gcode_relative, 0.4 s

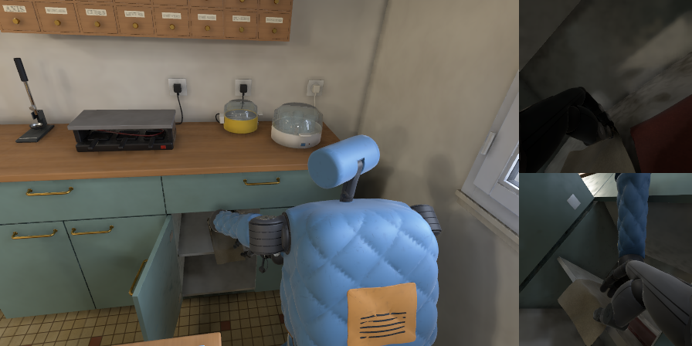R 588 284 397, 46 48 -75, 52 53 66, 32, tips 17 22 124, 26 71 126, 6 70 124, -15 70 122. L 851 318 393, 55 6 -83, -82 -9 -56, 0, tips 16 -38 124, 24 -51 125, 6 -50 125, -13 -47 121. Camera -451 408 1462, 84 -16 -51, -16 -99 5

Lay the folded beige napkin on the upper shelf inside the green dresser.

T1 G91 G1 X-15.4 Y-12.9 Z12.5 A0.0 B0.0 C0.0 S37.1
T1 M100 (middle) 0.0 1.5 0.1
T2 G91 G1 X4.5 Y-1.8 Z0.3 A0.4 B-0.2 C0.5 S0.0
